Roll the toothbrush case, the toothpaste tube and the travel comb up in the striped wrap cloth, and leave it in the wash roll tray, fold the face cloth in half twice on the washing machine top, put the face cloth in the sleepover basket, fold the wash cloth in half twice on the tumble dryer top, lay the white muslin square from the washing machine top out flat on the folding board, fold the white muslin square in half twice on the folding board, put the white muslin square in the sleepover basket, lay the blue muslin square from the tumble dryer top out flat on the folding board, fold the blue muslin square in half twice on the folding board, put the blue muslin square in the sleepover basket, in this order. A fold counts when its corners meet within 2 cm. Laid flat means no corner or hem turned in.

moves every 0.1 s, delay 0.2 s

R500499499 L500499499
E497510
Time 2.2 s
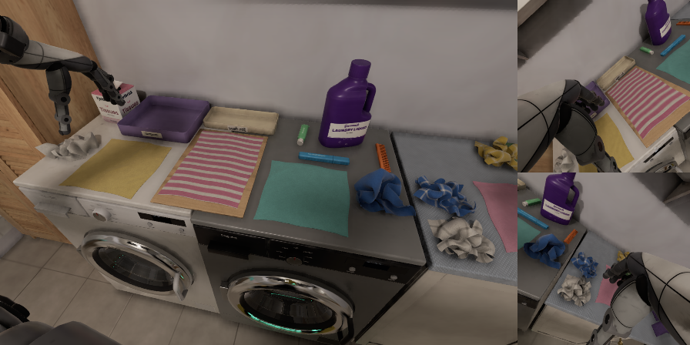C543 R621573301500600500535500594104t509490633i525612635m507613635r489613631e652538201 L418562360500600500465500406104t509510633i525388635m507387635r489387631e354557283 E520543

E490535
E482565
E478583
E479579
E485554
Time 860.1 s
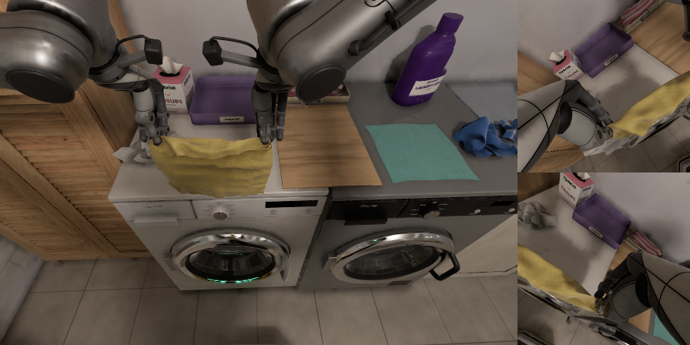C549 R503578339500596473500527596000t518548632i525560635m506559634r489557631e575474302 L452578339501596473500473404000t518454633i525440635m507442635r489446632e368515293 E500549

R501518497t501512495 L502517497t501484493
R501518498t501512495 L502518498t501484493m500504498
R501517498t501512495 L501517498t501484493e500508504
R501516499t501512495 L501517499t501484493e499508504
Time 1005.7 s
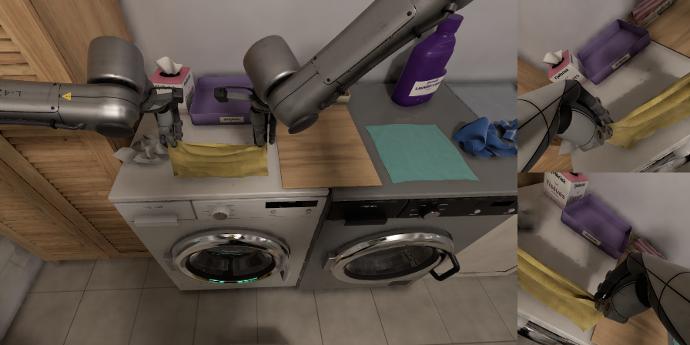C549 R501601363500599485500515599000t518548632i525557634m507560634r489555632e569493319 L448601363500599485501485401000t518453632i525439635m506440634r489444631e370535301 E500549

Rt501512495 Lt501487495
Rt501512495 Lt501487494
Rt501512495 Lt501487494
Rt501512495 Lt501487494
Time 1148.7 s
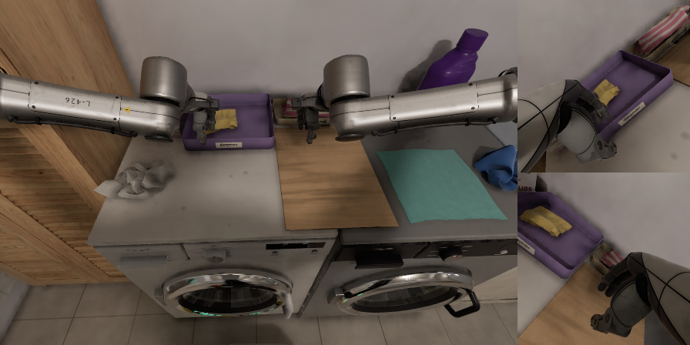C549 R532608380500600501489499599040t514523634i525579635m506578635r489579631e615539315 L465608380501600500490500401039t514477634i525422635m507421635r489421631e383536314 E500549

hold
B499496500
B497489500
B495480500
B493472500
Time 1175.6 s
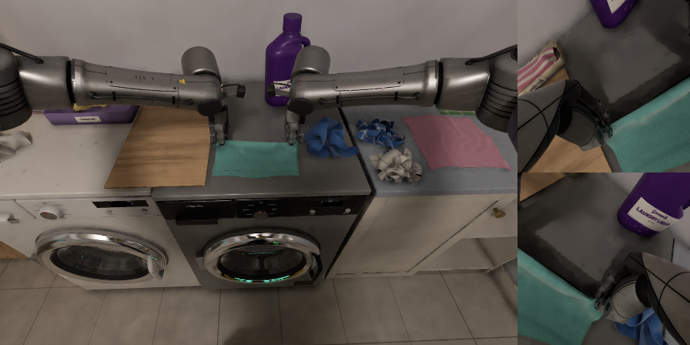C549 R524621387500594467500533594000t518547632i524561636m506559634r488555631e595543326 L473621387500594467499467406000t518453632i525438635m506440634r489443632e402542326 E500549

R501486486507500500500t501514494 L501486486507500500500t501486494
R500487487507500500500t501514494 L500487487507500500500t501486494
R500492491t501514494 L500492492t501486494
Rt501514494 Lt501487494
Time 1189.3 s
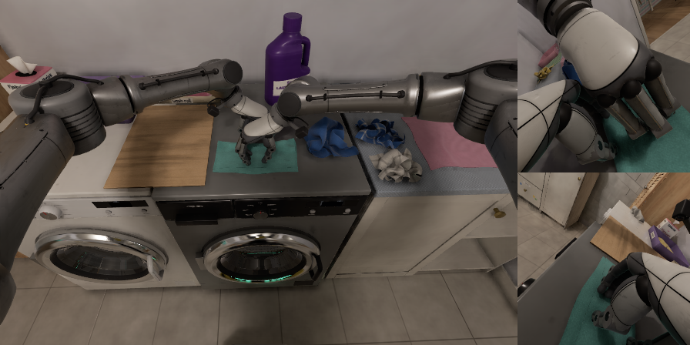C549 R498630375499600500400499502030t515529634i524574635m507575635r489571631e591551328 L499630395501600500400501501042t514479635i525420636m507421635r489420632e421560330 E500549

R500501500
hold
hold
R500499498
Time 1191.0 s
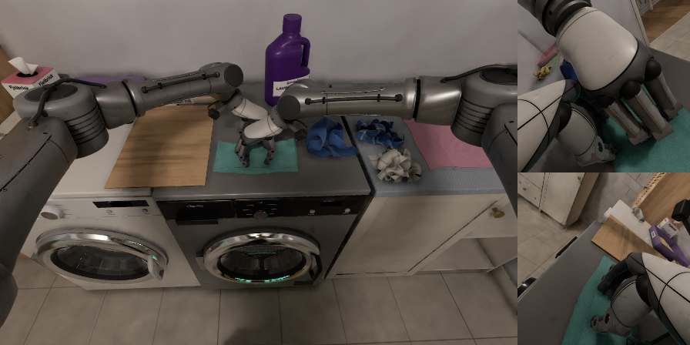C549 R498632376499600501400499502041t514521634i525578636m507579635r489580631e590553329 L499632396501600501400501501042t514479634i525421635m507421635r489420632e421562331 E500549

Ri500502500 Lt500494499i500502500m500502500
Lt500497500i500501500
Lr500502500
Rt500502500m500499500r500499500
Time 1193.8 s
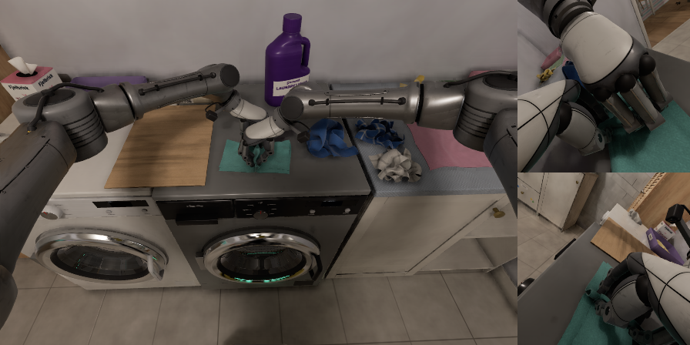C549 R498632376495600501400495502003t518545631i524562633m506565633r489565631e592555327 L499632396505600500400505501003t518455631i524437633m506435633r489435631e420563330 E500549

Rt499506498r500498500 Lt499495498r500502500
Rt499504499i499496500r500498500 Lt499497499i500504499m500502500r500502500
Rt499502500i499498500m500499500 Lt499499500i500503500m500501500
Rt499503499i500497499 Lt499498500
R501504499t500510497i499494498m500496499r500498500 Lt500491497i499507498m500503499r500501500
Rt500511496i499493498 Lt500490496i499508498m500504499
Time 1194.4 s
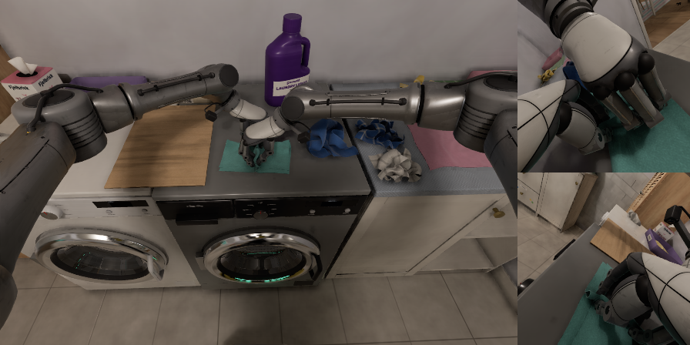C549 R498632376494600501400494502002t518545632i524562634m507563634r489561631e592555327 L499632396506600500400506501002t518455631i525437634m506436634r489438631e419564330 E500549

Rt500510496 Lt500490496r500501500
Rt500511496i499492498 Lt500490496m500504499
Rt500511496 Lt500489496i499508497r500501500
Rt500511496i499492497m500496499 Lt500489496m500504499r500501500
Rt500512496i499491497r500499500 Lt500488496i499509497r500501500
Rt501512496 Lt500488495
R500503498t501512495 L499503498t500488495m500504498r500501500
R500494498499501498500t501512495m499495498r500499500 L499494498500501502500t500488495m500505498
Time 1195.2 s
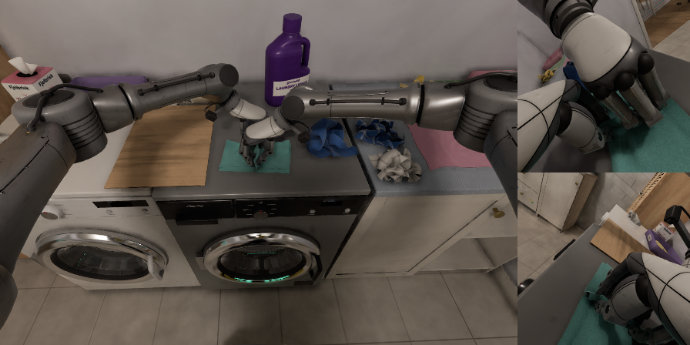C549 R498632376494600501400494502001t518545632i524562634m507562634r489559631e592555327 L499632396506600500400506501001t518454632i525437634m507438635r489440631e419564330 E500549

R498483498499501496500t501513495 L499483498500502504500t500488495
R496474497500501496500t501513495 L498474497500501505500t500488496
R495471496t501513495 L496471495500501505500t501488496
R493471496t501513495e495483503 L493471496t501488495r500501500
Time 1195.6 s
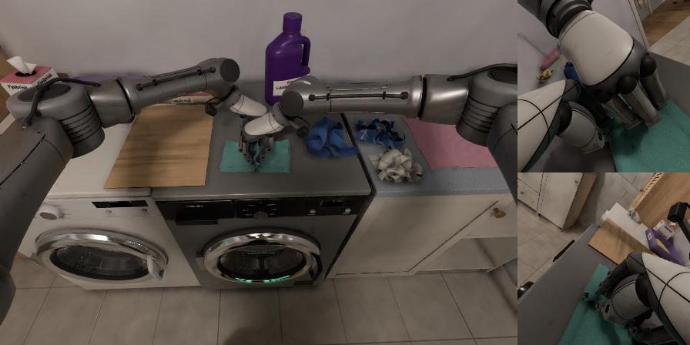C549 R498628375498600500400498503000t518545632i524562635m506561634r489558631e592552327 L498628395503600500400503503001t518455632i525437635m507438634r489441631e419561330 E500549

R490473497t501513495 L491473497499500502500t501487495i498510497
R489474498499499501500t501513495 L489474498499499502500t501487495m499505498e497483501
R488475498499499502500t501513495 L488475497500500502500t501487495e494483499
R486477497500500502500t501513495i499490497 L485477497500500502500t501487495i499511496e492486498
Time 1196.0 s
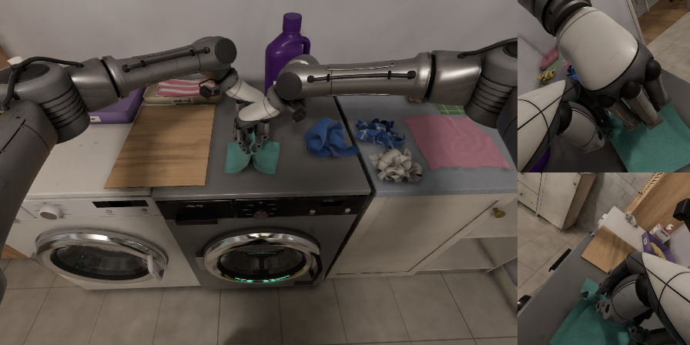C549 R495616374499600500400499503000t518545632i524562635m506561634r489558631e591544328 L495616394498600500400498503001t518454632i524437635m507438635r489442631e416553331 E500549

R482480496500500503500t501513495 L482480496500500503500t501487495e492488498
R479482496500500504500t501513495r500499500 L479482497500500504500t501487494
R479483497500500504500t501514495i499490496m500495499 L479482497500500504500t501486494r500501500
R478485497501500504500t501514495 L479485496499500504500t501486494
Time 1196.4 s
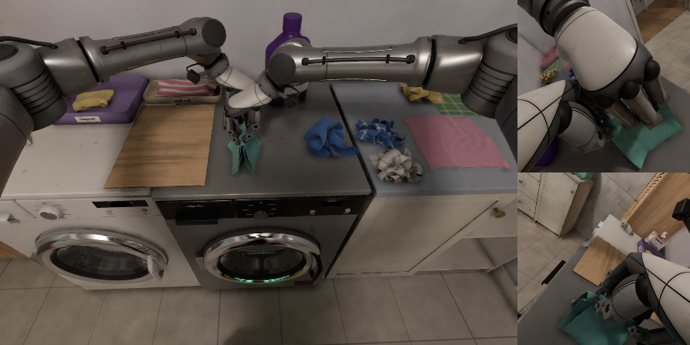C549 R488607373495600499400495502000t518545632i525562635m506561634r489558631e588540329 L488607393494600500400494502000t518455632i525438635m506439634r489442631e411546329 E500549

R477487496501500504500t501514494 L478487497500500504500t501487495
R476492496500500504500t501514494i498489496r499499500 L476492497500500504500t501487495
R474497497500500504500t501514494e481505505 L475496497500500504500t501487494
R474500498500500504500t501514494r500499500e480506505 L474499497500500504500t501486494
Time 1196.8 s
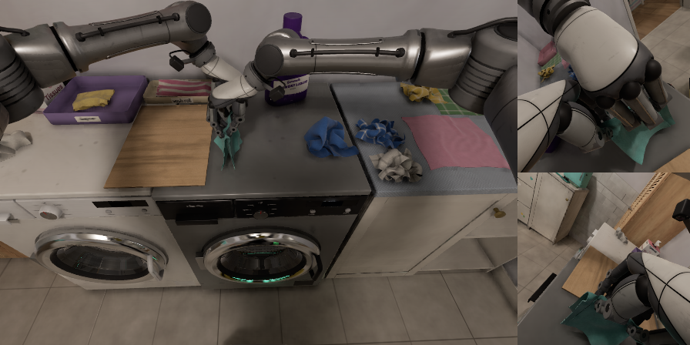C549 R478601373489599500401489502000t518545633i525561635m506561635r489557631e584539330 L478601393489599500401489502000t518455632i525438635m506439634r489443631e406541327 E500549

R474500497500500505500t501514494e482508504 L474499497500500504500t501486494
R474500496500500505500t501514494 L473499497500500505500t501487495
R475499496501500504500t501515494 L475499497500500505500t501487495
R484499497501500503500t501515494 L484500498t501486495
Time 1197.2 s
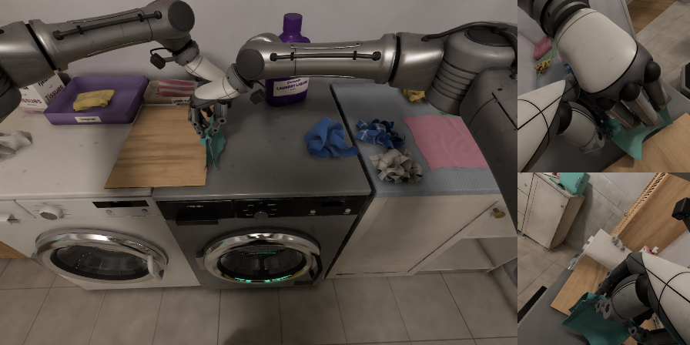C549 R467601372483599499401483502000t518545632i525561635m506561635r489556631e577541332 L467601392483599500401483502000t518455632i525438635m506439634r489443631e400540324 E500549

Rt501515494 L495500498t501486495
R501500499t501515494 Lt501486494
Rt501515494 Lt501486494m500505498
Rt501515494 Lt501486494
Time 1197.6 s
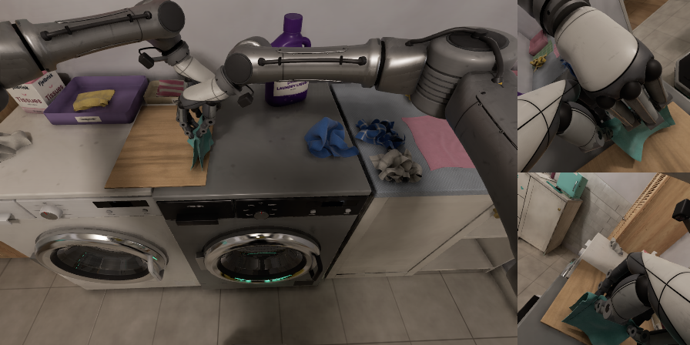C549 R461601372480598500402480502000t518545633i525561635m506561635r489556631e572543333 L461602392480598500402480502000t518455633i525438635m506439634r489443631e397539323 E500549

Rt501515494 Lt501486494
R501499498t501515494 Lt501486494
R502498498t501515494 L501499498t501486494
Rt501515494 Lt501486494
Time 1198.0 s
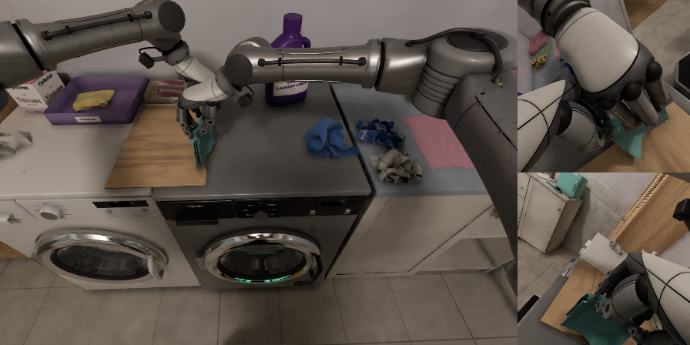C549 R461601372480598500402480502000t518545632i525561635m506561635r489556631e572543333 L461602392480598500402480502000t518455632i525438635m506439634r489443631e397539323 E500549

Rt501515494 Lt501486494
Rt501515494 Lt501486494
Rt501515494 Lt501486494
Rt501515494 Lt501486494
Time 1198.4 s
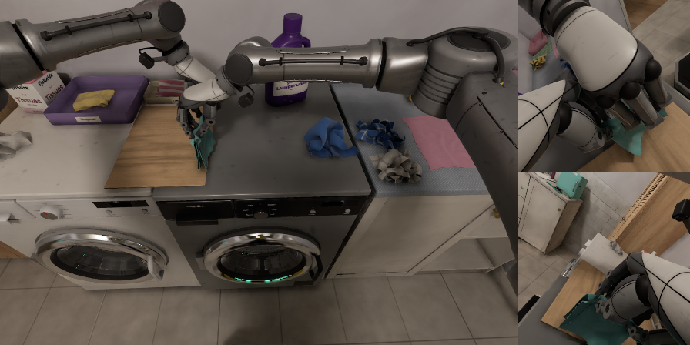C549 R461601371480598500402480502000t518545632i525561635m506561635r489556631e572543333 L461602391480598500402480502000t518455632i525438635m506439634r489443631e397539323 E500549

Rt501515494 Lt501486494
Rt501515494 Lt501486494
Rt501515494 Lt501486494
Rt501515494 L501498498t501486494
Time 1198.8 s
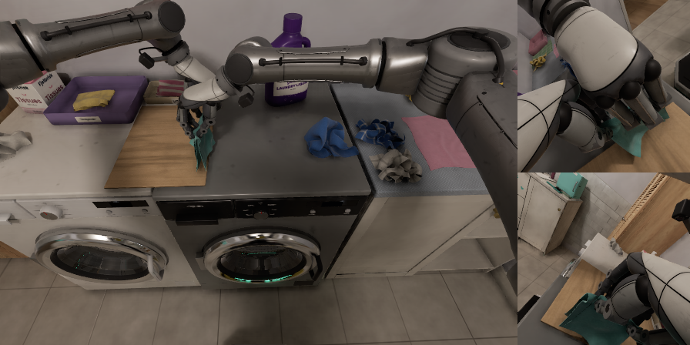C549 R461601371480598500402480502000t518545632i525561635m506561635r489556631e572543333 L461602391480598500402480502000t518455632i525438635m506439634r489443631e397539323 E500549

R503499496500497500500t501515494 L502497496500497500500t501486494e502496501
R508497492500492500500t501515494 L502496492500491500500t501486494
R512496490500488500500t501515494 L502495489500488500500t501486494
R512496490500486500500t501515494 L503496488500487500500t501486494
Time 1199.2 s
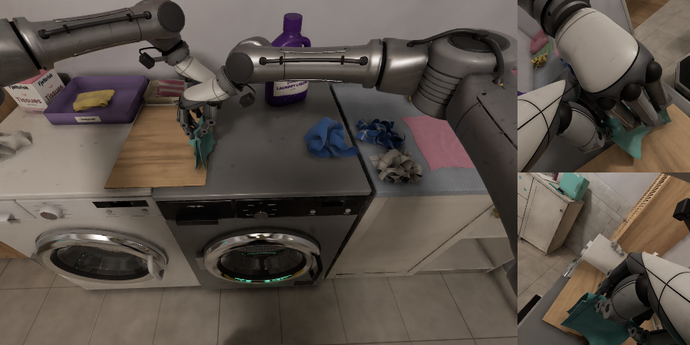C549 R462601371480598499402480499000t518545632i525561635m506561635r489556631e573543332 L462601391480598499402480499000t518455632i525438635m506439634r489443631e397538322 E500549

R511497490500486500500t501514494 L503496488500487500500t501486494
R511497490500487500500t501514494 L503496488500487500500t501486494
R512497490500487500500t501515494 L502496489500487500500t501486494
R512496490500486500500t501515494 L503496489500486500500t501486494
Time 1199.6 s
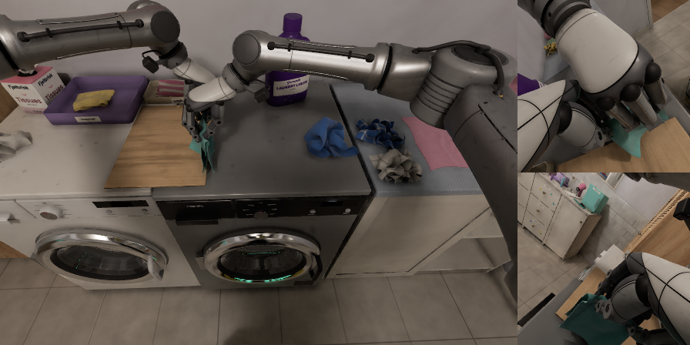C549 R466600367480598496404480480000t518545632i525561635m506561635r489556631e575548332 L462600386480598495404480480000t518455632i525438635m506439634r489443631e392535319 E500549

R512497490500486500500t501514494e497504500 L503497487500486500500t501486494
R511498489500486500500t501514494 L504497485500487500500t501486494
R511498488500487500500t501514494 L504498484500487500500t501486495
R511499488499487499500t501514494 L504499483500487500500t501486495e495493495
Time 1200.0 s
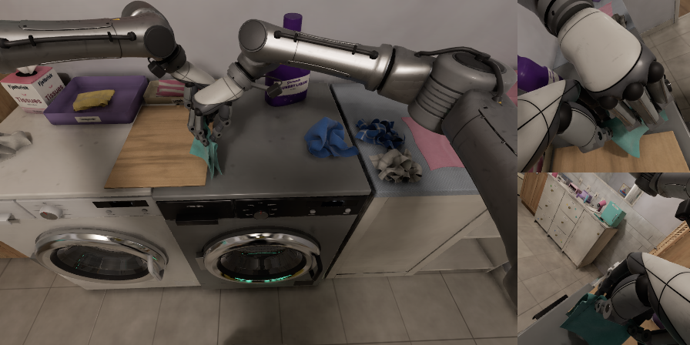C549 R471599363481598493410480461000t518545632i525561635m506561635r489556631e575550332 L463599381482598492410480461000t518455632i525438635m506440634r489443631e388532316 E500549

R512499489499486499500t501514494 L504499483500487500500t501486495e495491494
R511499488499486500500t501514494 L504499482500487500500t501486494e495495495
R511499488500487500500t501514495m500495498 L503499482500486500500t501486494i498511496
R511499488500487500500t501514495 L504498482500487500500t501486494
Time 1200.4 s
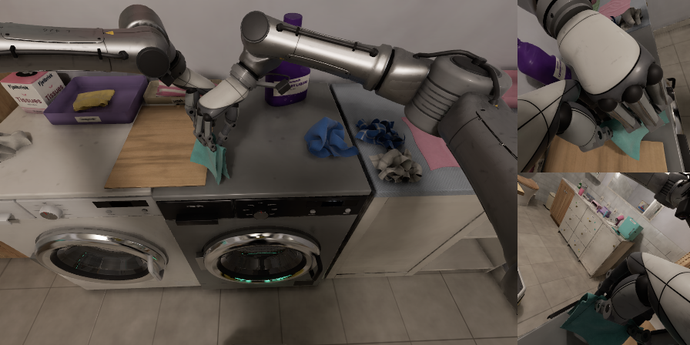C549 R475599358483598489420480444000t518545632i525561635m506561635r489556631e574551332 L465598375483598488419480445000t518454633i525438635m506440634r489443631e384528313 E500549

R511500487500486499500t501514495 L504499482500487500500t501486494
R511499487500486499500t501515494 L504500483499487500500t501486494
R510499488499487500500t501515494r500499500 L504500483499487500500t501486494
R509500490499487500500t501515494m500494497 L505500483499487500500t501486495
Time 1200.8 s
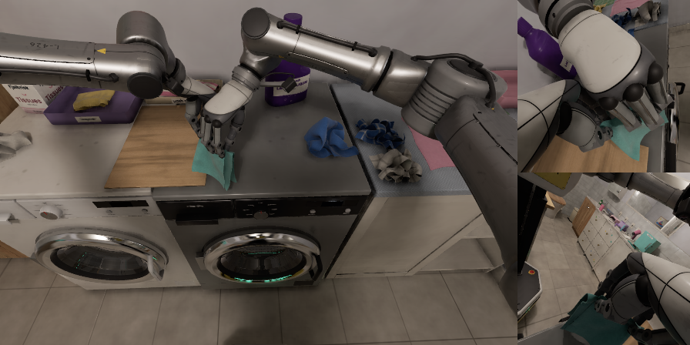C549 R480599353485598486432480429000t518545633i525561635m506561635r489556631e574553332 L466598367486598485432480430000t518454632i526438635m506440634r489443631e381527310 E500549

R509501491499487500500t501515494e489499502 L505501483499487501500t501487495
R509500492498486500500t501515494 L505501483498487501500t501487495
R509500492498486500500t501515494 L505501483498487501500t501486494r500501500
R508501491498487500500t501515494 L505501483499486501500t501486494
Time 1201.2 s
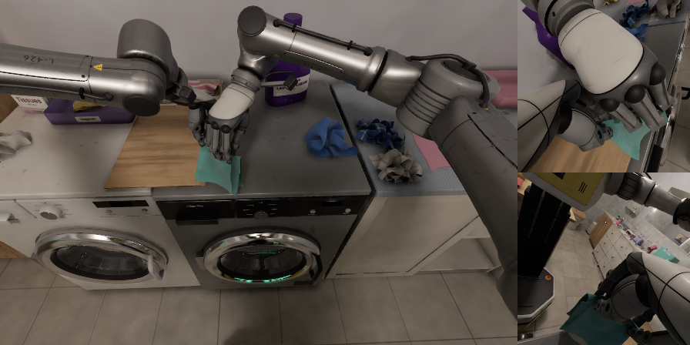C549 R484599349488598483447479418000t518545633i525561635m507560635r489555631e572553333 L467599361489598481447478418000t518454633i526438635m506440634r489443631e380527310 E500549

R508502492499487500500t501515494 L505501483499487501500t501486495
R508501492499487500500t501515494 L505501483498487501500t501487495e505498504
R507501491498487500500t501515494 L505501483498487501500t501487495e506498505
R507501491498487500500t501515494 L505501483498487501500t501486494m500505499e506499505
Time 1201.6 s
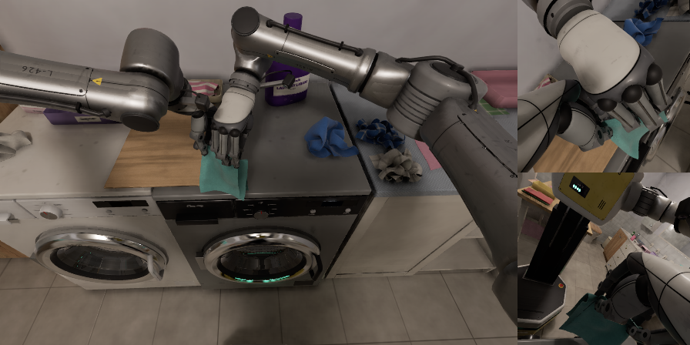C549 R487600346491597478464476410000t518546633i525561635m507560635r489555631e568554333 L469600354492597477464476410000t518453633i526438635m506440634r489444631e381527310 E500549

R508502492498487500500t501515494 L505501483498487501500t501486494e505500505
R508502492499486500500t501515494 L505501483498487501500t501486494i497512496e508500506
R508501491499486500500t501515494 L506501483499487501500t501486494
R508501491499487500500t501515494e490497501 L506501483499487501500t501486494
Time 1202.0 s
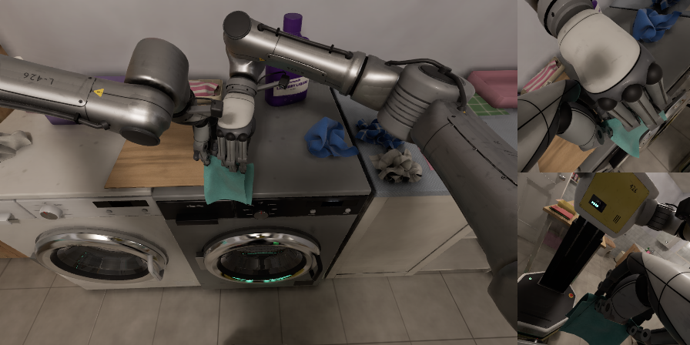C549 R490601343495596474482474405000t518546633i525561635m507560635r489555631e565555333 L471600347497596474483473405000t518453633i526437635m506441635r489444631e383527312 E500549

R506508492498490500500t501515494e490496501 L504508485498490501500t501486494i498513495r500501500
R503519492497495500500t501515494e492503500 L502520489496495501500t501486494
R502529492496498500500t501515494e493515499 L501530491495498500500t501486494
R502533493496499500500t501515494e495521497 L501533492496500500500t501486494m500505498
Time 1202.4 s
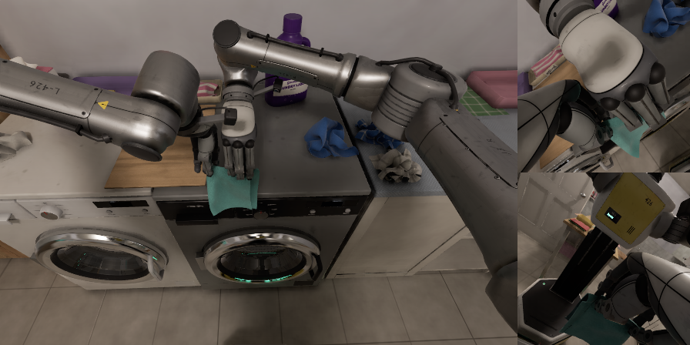C549 R493604340499596471499471404000t518546633i525561635m507560635r489555631e562555334 L472603341500596471499471404000t518453633i525438636m506441635r489445631e385527314 E500549

R501524494497500500500t501515494 L501524493497500500500t501486494
R501510496t501515494 L501510496t501486494
Rt501515494 Lt501485494
Rt501515494 L501499498t501485494
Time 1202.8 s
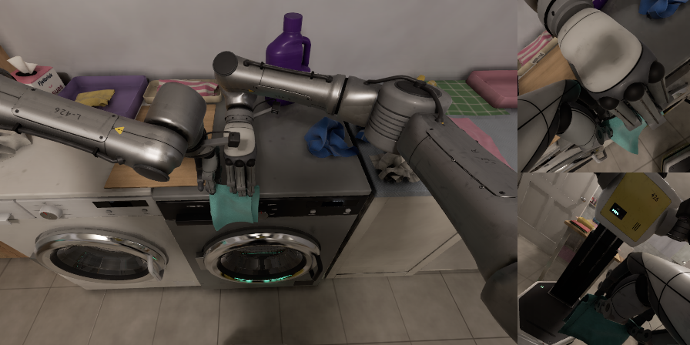C549 R493615337499594466499466406000t518546633i525561635m507560635r489555631e560561332 L473615337501594466499466406000t518454633i525438636m506441635r489445631e387535316 E500549

Rt501515494 Lt501485494
Rt501515494 Lt501485494
Rt501515494 Lt501485494
R502499500t501515494 L501499500t501485494
Rt501515494 Lt501485494
Rt501515494 Lt501485494
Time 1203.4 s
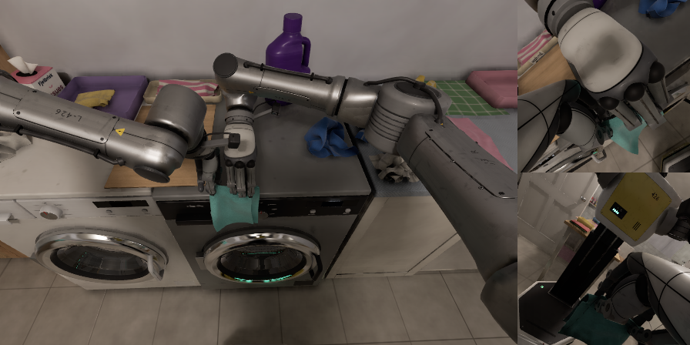C549 R493615337499594466499466406000t518546633i525561635m507560635r489555631e560562332 L473615337501594466499466406000t518454633i526438636m506441635r489445631e386535316 E500549

Rt501515494 Lt501485494
Rt501515494 Lt501485494
R501501500t501515494 L501500500t501485494
R501504505t501515494 L501504506t501485494
R501508511499500500500t501515494 L501508512t501485494
R501510514t501515494 L500510515t501485494
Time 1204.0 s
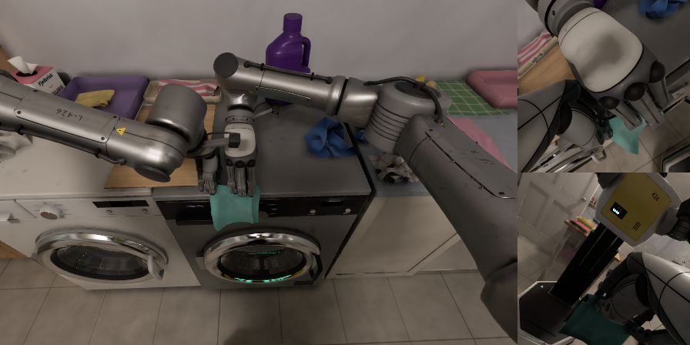C549 R493615338499594466499466406000t518546633i525561635m507560635r489555631e560562333 L473615338501594466499466406000t518454633i526438636m506441635r489445631e387536316 E500549

R501510514t501515494 L500510515t501485494
R501509514t501515494e480497500 L500509514t501485494
R501507512t501515494e480493500 L501508512t501485494
R501503507t501515494e486495500 L501505507500499501500t501485494
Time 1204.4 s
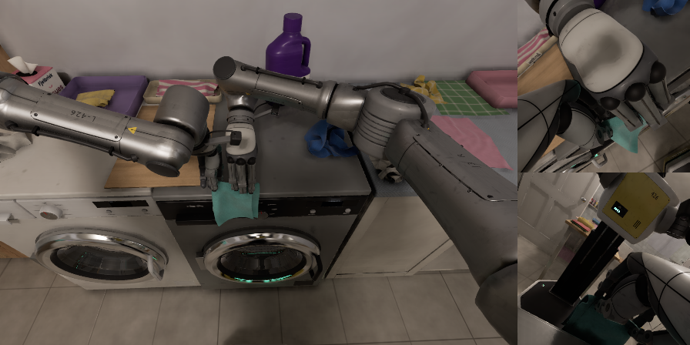C549 R493619343499594465499465406000t518546633i525561635m507560635r489555631e555564332 L473619344500594465499465406000t518454633i526438636m506441635r489445631e388538317 E500549

Rt501515494e492498500 Lt501485494
Rt501515494 L501499499501500500500t501485494
Rt501515494 Lt501485494
Rt501515494 Lt501485494
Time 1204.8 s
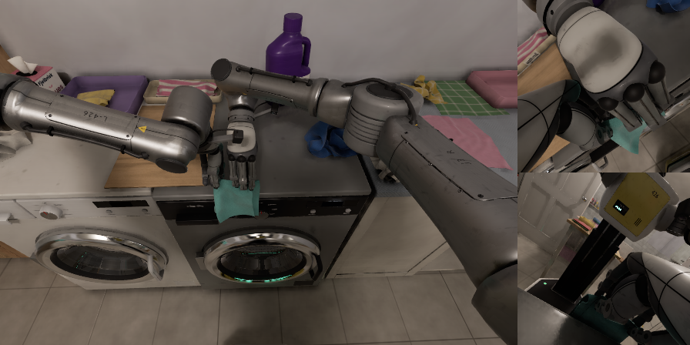C549 R493622347500594465499465406000t518546633i525561635m507560635r489555631e550562332 L473622347500594465500465406000t518454633i526438636m506441635r489445631e389540318 E500549

Rt501515494 Lt501485494
Rt501515494 Lt501485494
Rt501515494 Lt501485494
Rt501515494 Lt501485494 B503500500
Rt501515494 Lt501485494 B512500500
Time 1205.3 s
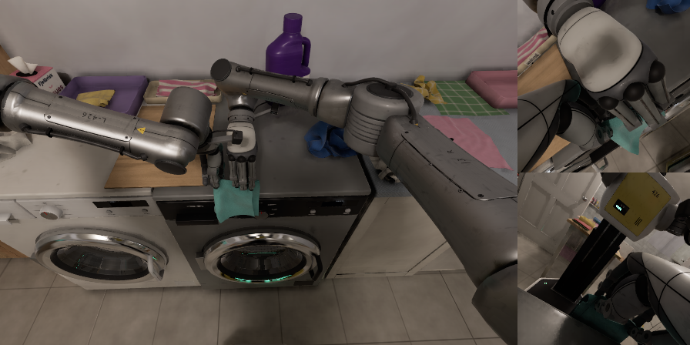C549 R493622347500594466499466406000t518546633i525561635m507560635r489555631e550562332 L473622347500594466500466406000t518454633i526438636m506441635r489445631e389540318 E500549

Rt501515494 Lt501485494 B523500500
Rt501515494 Lt501485494 B533500500
R502502502499500500500t501515494 Lt501485494 B540500500
R502500500t501515494 Lt501485494 B543500500
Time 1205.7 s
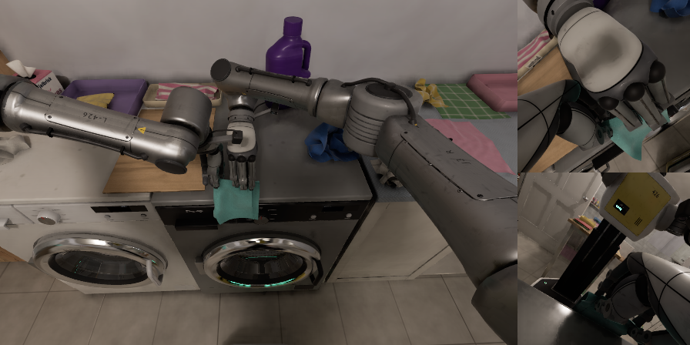C548 R493622348499594466499466406000t518546633i525561635m507560635r489555631e550562332 L473622348500594466500466406000t518453633i526438636m506441635r489445631e389540318 E500549

Rt501515494 Lt501485494 B541500500
Rt501515494 Lt501485494 B537500500
R501497496t501515494 Lt501485494 B529500500
Rt501515494 Lt501485494 B518500500
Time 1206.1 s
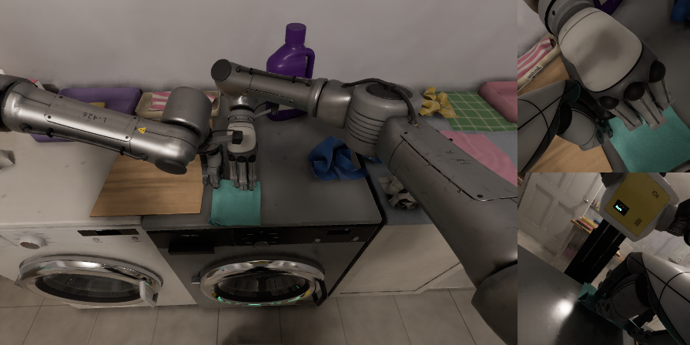C549 R493622347500594465499465406000t518546633i525561635m507560635r489555631e550562329 L473622347500594465500465406000t518453633i526438636m506441635r489445631e389540315 E500549

Rt501515494 Lt501485494
Rt501515494 Lt501485494
Rt501515494 Lt501485494
Rt501515494 Lt501485494
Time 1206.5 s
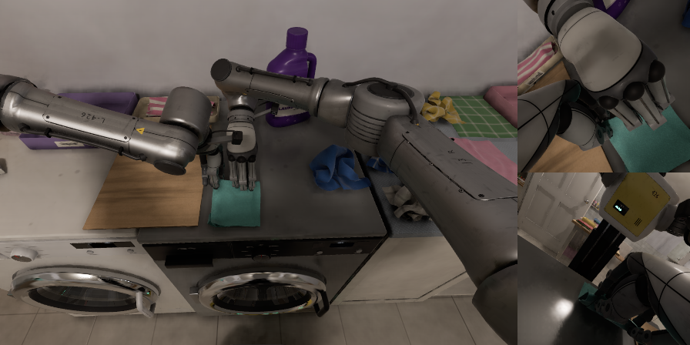C549 R493622346500594465499465406000t518546633i525561635m507560635r489555631e551562331 L473622347500594466500466406000t518453633i526438636m506441635r489445631e389540317 E500549

Rt501515494 Lt501485494
Rt501515494 Lt501485494
Rt501515494 Lt501485494
Rt501515494 Lt501485494
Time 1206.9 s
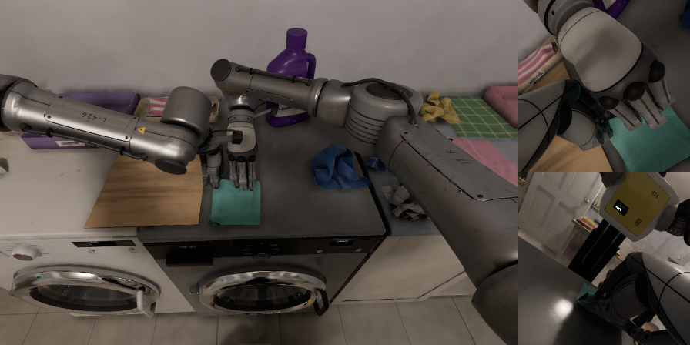C549 R493622347500594465499465406000t518546633i525561635m507560635r489555631e550562332 L473622348500594466500466406000t518453633i526438636m506441635r489445631e389540318 E500549

Rt501515494 Lt501485494
Rt501515494 Lt501485494
Rt501515494 Lt501485494
R501501501t501515494 L501502502499500500500t501485494
R502504504501500500500t501515494 L501505505498500500500t501485494
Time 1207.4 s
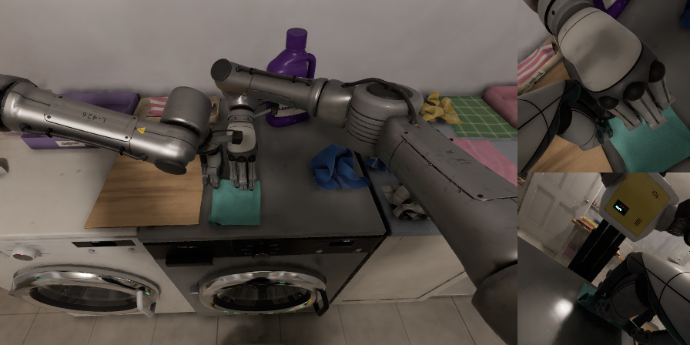C549 R493622347500594465499465406000t518546633i525561635m507560635r489555631e550562332 L473622348500594466500466406000t518453633i526438636m506441635r489445631e389540318 E500549

R502506507t501515494 L500507507497500500500t501485494
R502507508502499500500t501515494 L501508508497500500500t501485494
R501507507t501515494 L501508508497500500500t501485494
R501507507502500500500t501515494 L501507508497500500500t501485494
